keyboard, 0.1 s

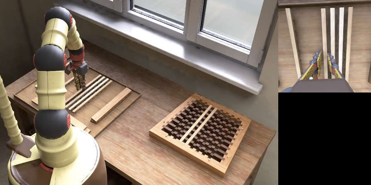R -326 1350 1491, 0 100 0, 80 0 -61, 20. Base. Camera 1388, 0 68 73, 100 0 0

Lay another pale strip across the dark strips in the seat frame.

> s1 x11
